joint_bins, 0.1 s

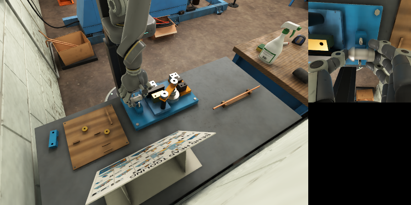R joints -19 34 -42 118 22 48 33, 512 -130 119, 0 0 -100, 0 -100 0, 53, tips 0 -36 176, 30 28 177, 0 41 179, -30 28 177. Torso joints 840. Base. Camera 967 -287 729, -51 29 -81, 47 88 2

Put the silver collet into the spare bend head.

132 128 130 127 130 129 124 64 128 128 128 128 128 128 128 127 127 128 128 128 128 128 128 128
